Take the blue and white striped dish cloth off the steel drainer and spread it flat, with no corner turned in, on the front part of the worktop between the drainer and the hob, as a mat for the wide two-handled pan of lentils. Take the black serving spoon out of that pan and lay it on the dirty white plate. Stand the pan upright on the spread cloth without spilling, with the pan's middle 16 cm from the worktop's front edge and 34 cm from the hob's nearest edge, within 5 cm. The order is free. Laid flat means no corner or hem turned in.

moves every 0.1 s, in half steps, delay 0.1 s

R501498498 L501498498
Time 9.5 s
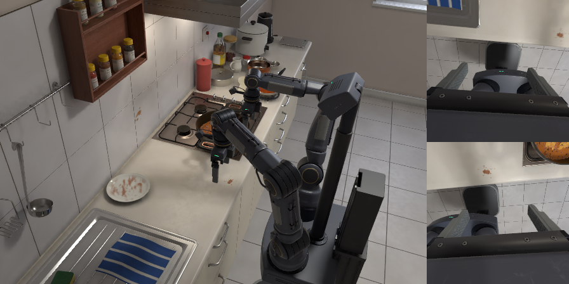C536 R544749618500600500536500593110e620699604 L512747535500600500536500593110e555697470

R496504491499496502500 L497504498500496500500
R489510479500492504491 L489512495500492500491
R473522460497484508500 L471524494499482502500
R456536438495476511485 L453536492500472504484
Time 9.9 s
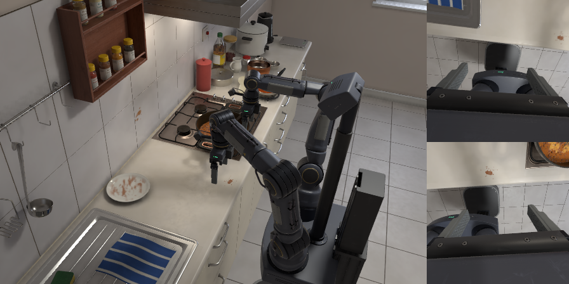C536 R542751615498600499532501595102e620699605 L510748535500600500532500595110e554697471

R442546422495468516500 L441546492500466504500
R438548417495466516493 L438548490500464504485
R439548415494466517500 L438550490498462503500
R439550415494466517493 L436550489498460503493
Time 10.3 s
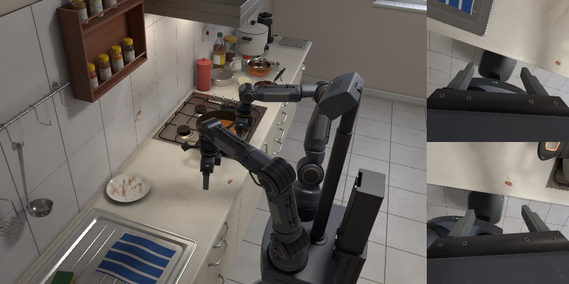C536 R528761598488599494508507599087e614699606 L496759534498600498505502600087e550698476

R439550413494464517500 L436550489500462504500
R439548415494464517493 L438548490499462506493
R438548414494464517500 L435550491499462506500
R438550414494466517493 L435552491500462504493
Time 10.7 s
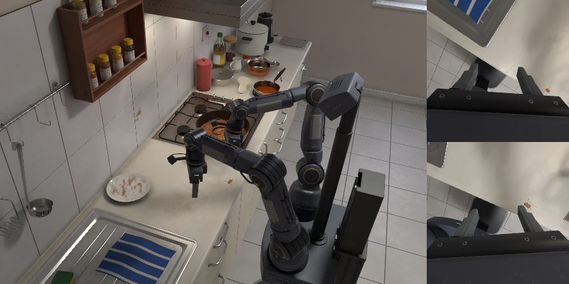C536 R517770583480597487485510598073e606699606 L484768532496600496481503598073e545699480

R439548415494466517500 L436550489500462504500
R440548414494466517493 L436550489500462504493
R440548414494464517500 L437550492498462503500
R439548415494464517493 L437550492498462503493
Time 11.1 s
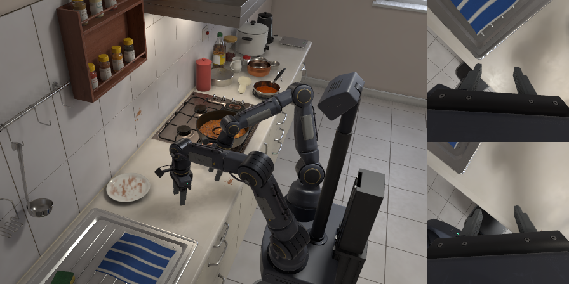C536 R503782563473593476457511590059e587702605 L469780530495600494452503588059e535704490

R439548415494466517500 L437550492499462506500
R440548414493466519493 L438550490499462506493
R442548415494466517500 L438548490500462504500
R441548417494466517493 L438548490500462504493
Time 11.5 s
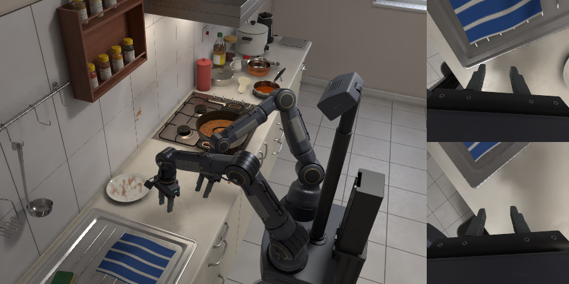C536 R492791548470589466438509578045e574706604 L457790528494599491432502574045e528708495

R441548417494466517500 L437548492499462506500
R441548417494466517496 L437548492497464505496
R443546420495470516500 L437546492498468503500
R443548420496476514500 L431550490501474503500
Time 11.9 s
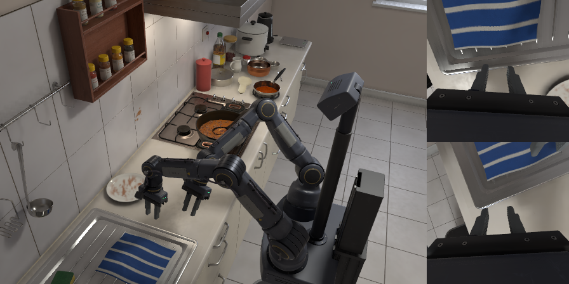C536 R478803529470584454419503558034e552720599 L442801526494599488414501551034e515721504

R443550420496484510500 L422552489501484503500
R446552424 L417554489
R455544437 L428544491
R470528458 L449530495
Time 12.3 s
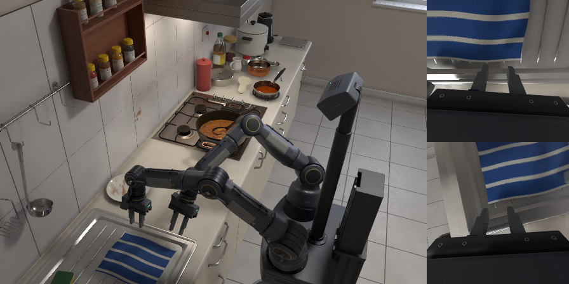C536 R467813514471582451415501552034e539733588 L426812524495599488410501545034e503739507

R484514476 L473514498
R495504492 L491504499
hold
hold
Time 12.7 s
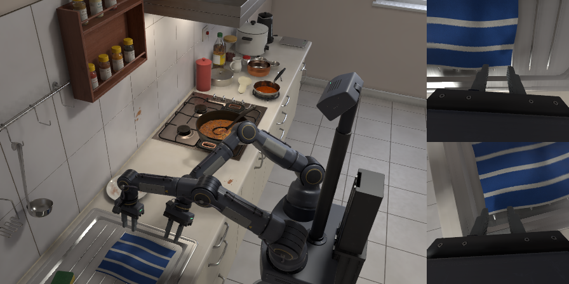C536 R464815510470582451415500552034e537735585 L422814524494599488411500545034e500745507

R502498501
hold
hold
R504496500 L504496500
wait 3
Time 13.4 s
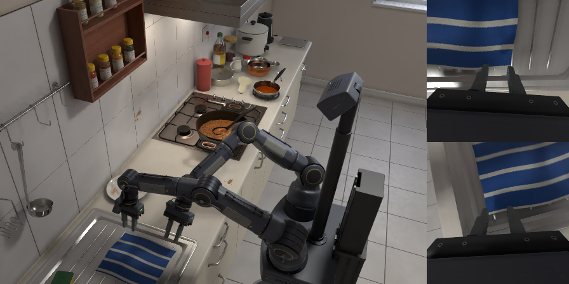C536 R464815510470582451415500553034e538735585 L422814524494599488411500545034e500744507

R496508491 L500510496
R489518479500498500500 L499526490500498500500
R482530468 L496542483
R480536464 L494544482
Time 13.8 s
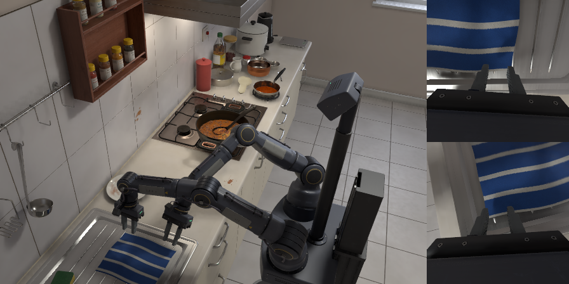C536 R463817508471582451414500552034e536737583 L421817522494599488410500544034e499746507

R486534473 L497538486
R494524487 L500526493
R499518497 L504518500
R502516501500500500480 L506516501499500502480
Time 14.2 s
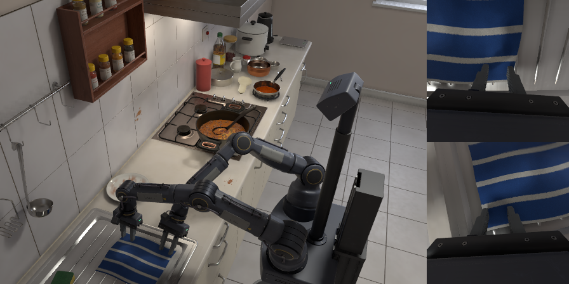C536 R460824503471582451414500552034e532744578 L420825520494599488410500544034e498749506

R497510505 L510510499
R490508508502500501490 L517506496500500500490
R485508509502500501490 L520506494499500497490
R486508508500500500490 L521506492499500497490
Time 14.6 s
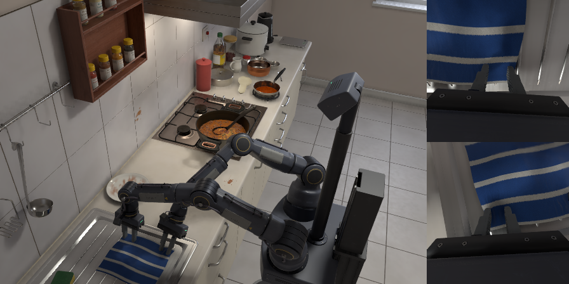C536 R458825503470582451414500552014e532746578 L422826519494599488410500544020e499746506

R491508506501500498493 L515506495500500500490
R501508503501500498490 L509506496500500500493
R503508502503500499490 L504506498498500499490
R503508502502500501491 L503506499498500499493
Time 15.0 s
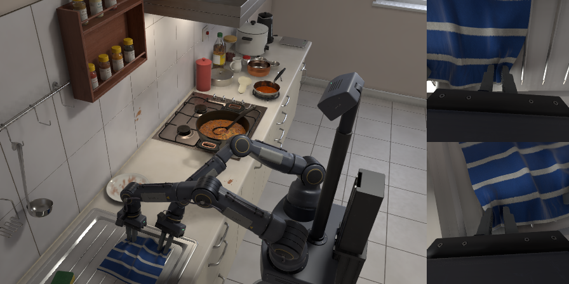C536 R456825504470582450415500552014e531747578 L424826519493599488410499544007e500744505

R503508502503500499493 L503506499498500499495
R503506502501500498493
R503500502501500498493 L504498500
R504490505 L506490501
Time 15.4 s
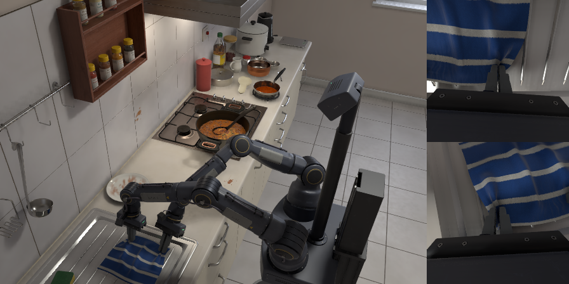C536 R456825504470582451415500552005e531747578 L424826519493599487410500544002e500744505

R504476505502498501495 L507474504
R504462505 L509462505
R504462505500500500500 L509462505
R504472505 L507472504
